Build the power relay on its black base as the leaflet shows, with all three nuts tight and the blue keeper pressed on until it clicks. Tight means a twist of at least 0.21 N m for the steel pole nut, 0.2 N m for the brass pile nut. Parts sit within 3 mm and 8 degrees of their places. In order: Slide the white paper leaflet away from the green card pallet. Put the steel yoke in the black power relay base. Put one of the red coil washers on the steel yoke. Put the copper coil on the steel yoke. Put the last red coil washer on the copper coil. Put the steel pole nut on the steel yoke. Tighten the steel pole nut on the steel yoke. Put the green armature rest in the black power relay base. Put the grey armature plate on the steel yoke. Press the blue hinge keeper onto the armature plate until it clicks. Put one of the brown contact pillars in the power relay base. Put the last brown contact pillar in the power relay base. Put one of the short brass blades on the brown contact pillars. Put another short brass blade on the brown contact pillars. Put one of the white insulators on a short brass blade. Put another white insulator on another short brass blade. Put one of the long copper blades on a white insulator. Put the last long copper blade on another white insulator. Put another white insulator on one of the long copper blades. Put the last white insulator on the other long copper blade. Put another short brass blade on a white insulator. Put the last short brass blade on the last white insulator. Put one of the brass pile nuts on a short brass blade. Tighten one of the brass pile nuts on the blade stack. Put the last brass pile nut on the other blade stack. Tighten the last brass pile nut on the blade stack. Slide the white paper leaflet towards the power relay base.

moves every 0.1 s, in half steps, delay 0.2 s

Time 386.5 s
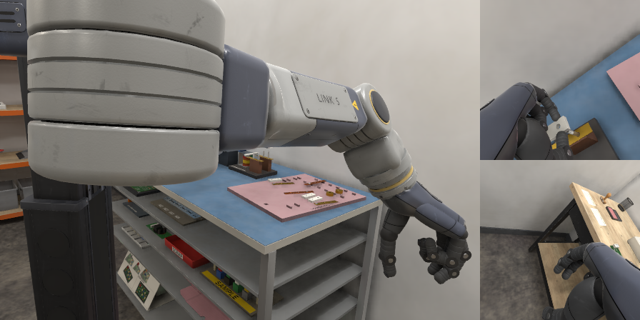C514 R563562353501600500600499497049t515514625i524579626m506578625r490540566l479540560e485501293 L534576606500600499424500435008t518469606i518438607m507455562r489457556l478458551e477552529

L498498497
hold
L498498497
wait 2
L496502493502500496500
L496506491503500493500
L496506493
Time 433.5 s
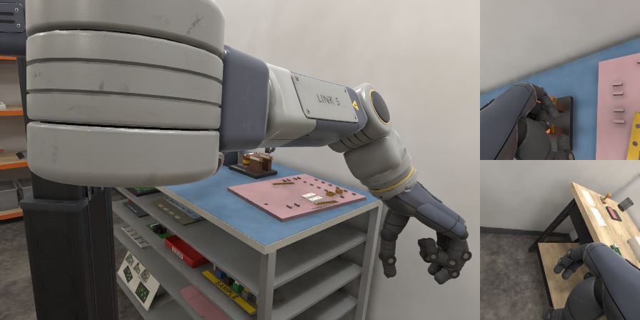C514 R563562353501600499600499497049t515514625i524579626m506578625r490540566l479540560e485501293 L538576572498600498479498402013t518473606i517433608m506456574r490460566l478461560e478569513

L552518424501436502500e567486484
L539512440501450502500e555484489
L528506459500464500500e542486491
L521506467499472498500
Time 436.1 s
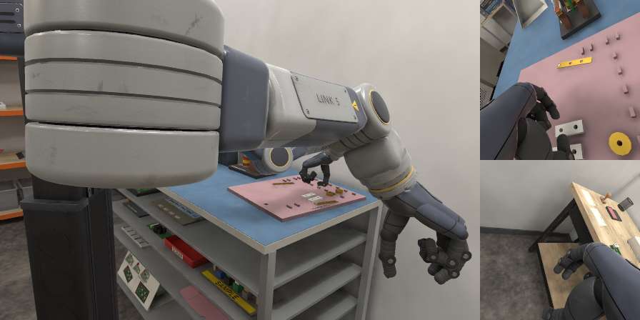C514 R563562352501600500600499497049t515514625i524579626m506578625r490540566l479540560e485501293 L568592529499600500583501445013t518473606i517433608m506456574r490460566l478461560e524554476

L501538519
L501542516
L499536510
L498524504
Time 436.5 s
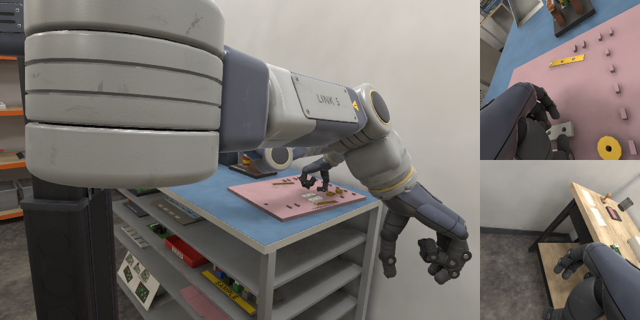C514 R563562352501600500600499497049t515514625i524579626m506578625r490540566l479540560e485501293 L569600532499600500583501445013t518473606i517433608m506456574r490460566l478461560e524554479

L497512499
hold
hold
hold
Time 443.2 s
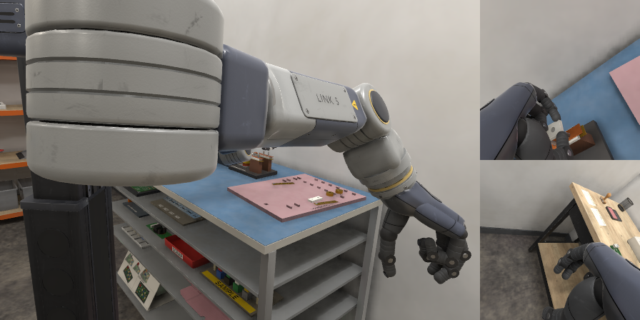C514 R563562353501600499600499497049t515514625i524579626m506578625r490540566l479540560e485501293 L535578604501600508428507431007t518469606i518438608m507455563r489457556l478458551e497558515

hold
hold
hold
L499496498
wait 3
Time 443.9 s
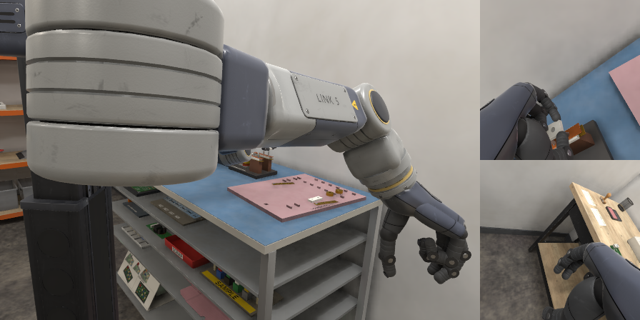C514 R563562353501600500600499497049t515514625i524579626m506578625r490540566l479540560e485501293 L535578603501600508428507431007t518469606i518438608m507455563r489457556l478458551e497558515

L496500498501500502500
L496502498
L498504497501502502500
L499504498
hold
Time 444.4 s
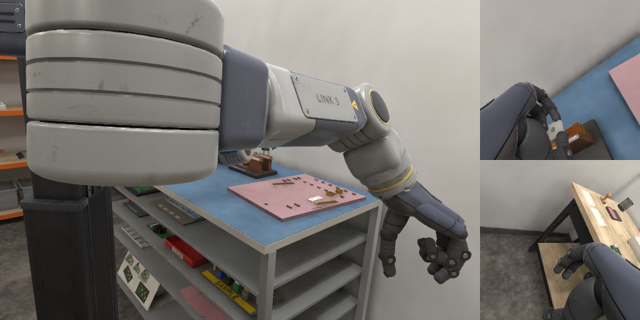C514 R563562353501600500600499497049t515514625i524579626m506578625r490540566l479540560e485501293 L535579603500600509427506432007t518469606i518438608m507455563r489457556l478458551e497559514

L498500501
L498500501
L497502499
L496502498
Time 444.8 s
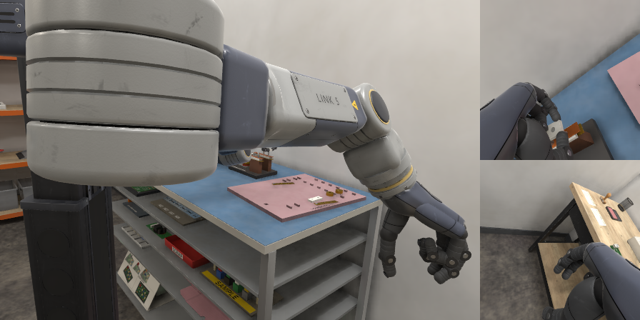C514 R563562353501600500600499497049t515514625i524579626m506578625r490540566l479540560e485501293 L535579603500600509427506432007t518469606i518438608m507455563r489457556l478458551e497559515

L495502496
L498500497
L499500498
L499500498
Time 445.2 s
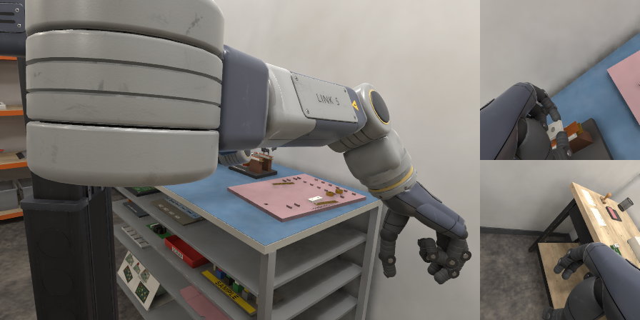C514 R563562353501600499600499497049t515514625i524579626m506578625r490540566l479540560e485501293 L535580603500600509427506432007t518469606i518438608m507455563r489457556l478458551e497559514

hold
L497500499
L497504499
L499506498
L500504500
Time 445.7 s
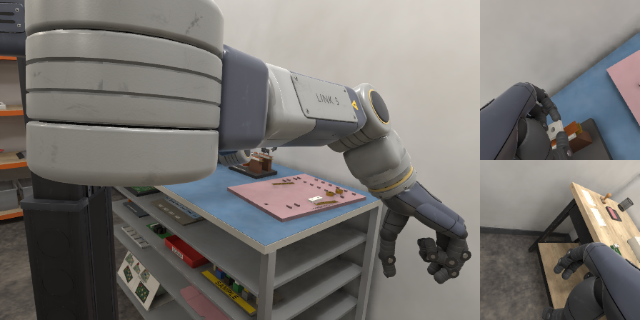C514 R563562353501600500600499497049t515514625i524579626m506578625r490540566l479540560e485501293 L535581603500600509427506432007t518469606i518438608m507455563r489457556l478458551e497560514

hold
L497498499
L496498498
L495498496
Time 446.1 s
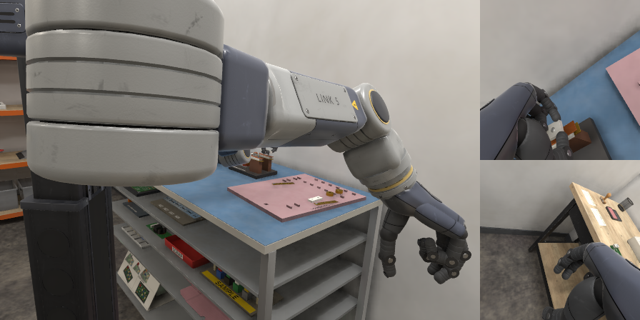C514 R563562353501600500600499497049t515514625i524579626m506578625r490540566l479540560e485501293 L535582603500600509427506432007t518469606i518438608m507455563r489457556l478458551e497560514

L496500498
hold
L499502498
L499504498
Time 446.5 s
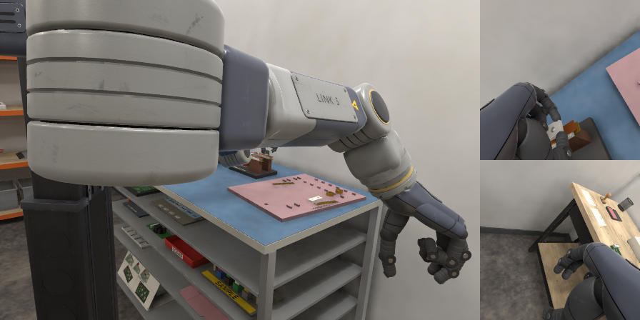C514 R563562353501600499600499497049t515514625i524579626m506578625r490540566l479540560e485501293 L535582603500600509427506432007t517469606i518438608m507455563r489457556l478458551e497560514

L497506499
L497506499
L498504497
hold
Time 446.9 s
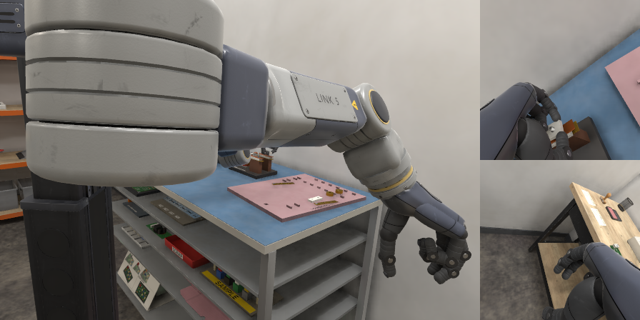C514 R563562353501600500600499497049t515514625i524579626m506578625r490540566l479540560e485501293 L535583603500600509427506432007t518469606i518438608m507455563r489457556l478458551e497560513

hold
Lt500495499i502508495
hold
L497500499t500498500i501504498
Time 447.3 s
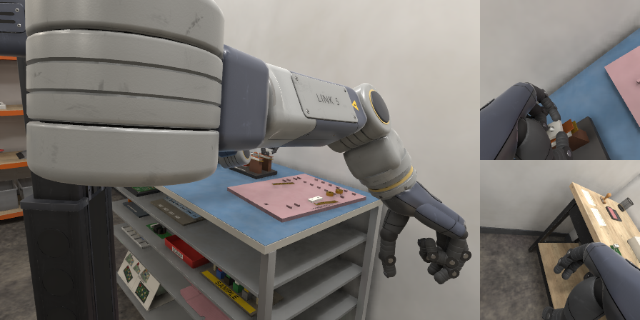C514 R563562353501600500600499497049t515514625i524579626m506578625r490540566l479540560e485501293 L535583603500600509427506432007t517469606i518438608m507455563r489457556l478458551e497561513

Lt500500499i499500501
L497498499t500501500i499498501
Lt500503499i499497500
Lt500504500i500497500
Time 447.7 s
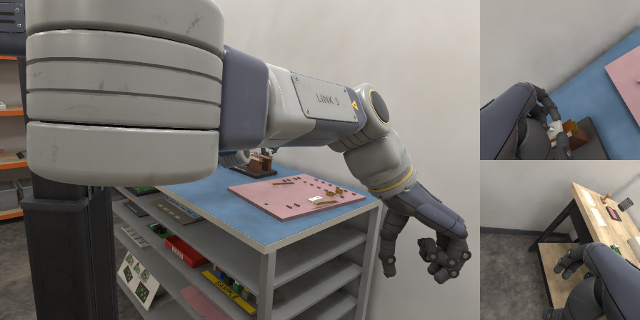C514 R563562353501600500600499497049t515514625i524579626m506578625r490540566l479540560e485501293 L535583603500600509427506432008t517469606i518437608m507455563r489457556l478458551e496560513

Lt500503500
Lt500501500m500501503r500501502l500501502
Li500499500m500501507r500501504l500501503
L499486496500498500500m500502508r501503505l501502506
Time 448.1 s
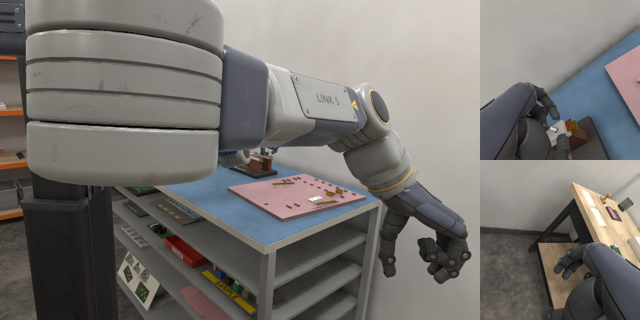C514 R563562353501600499600499497049t515514625i524579626m506578625r490540566l479540560e485501293 L535583603500600509427506432013t517473606i518434608m507455563r489457556l478458551e496560513

L500466493500496500500m500501507r500501506l501501504
L509456474500488500500m500500505r500500504
L523462444498474501500r500500504l500500502
L537476415498462501500r500500502
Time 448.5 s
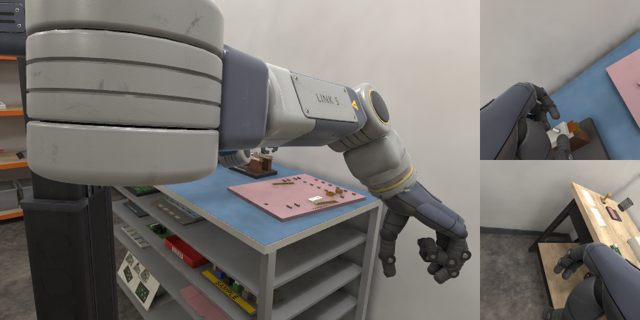C514 R563562353501600499600499497049t515514625i524579626m506578625r490540566l479540560e485501293 L535579602500600509429506430013t517473606i518433608m507457572r490460562l478460556e498560512

L545488398497454499500r500500502l500500502
L546496392497448499500
L543498396497442499500r500500501
L543498399496438498500
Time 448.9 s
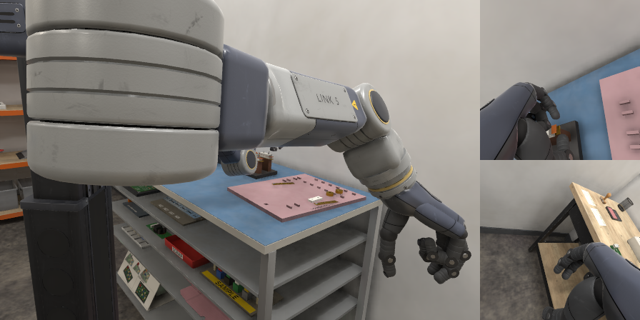C514 R563562353500600499600499497049t515514625i524579626m506578625r490540566l479540560e485501293 L544574583498600507453505412013t517473606i518433608m507457574r490460565l478460558e503567497

L542498397496436498500l501501501
L542498394497436499500
L544498393497436499500
L545502395496436498500
